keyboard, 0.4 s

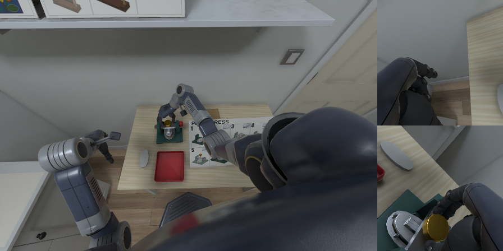R -124 663 456, 1 100 0, -97 1 -23, 39, tips 16 20 124, 24 74 125, 6 74 125, -10 42 56, -22 41 51. L -325 507 222, 0 100 0, 45 0 -89, 72, tips 15 12 123, 16 -106 124, 6 -43 74, -10 -40 66, -21 -39 60. Base. Head -27 57. Camera 787, 0 84 55, 100 0 0

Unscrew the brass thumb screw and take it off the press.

R> e46 z11 thumb 0 -5 0 index 0 4 0 middle 0 3 0 ring 0 -1 6 little 0 -2 5
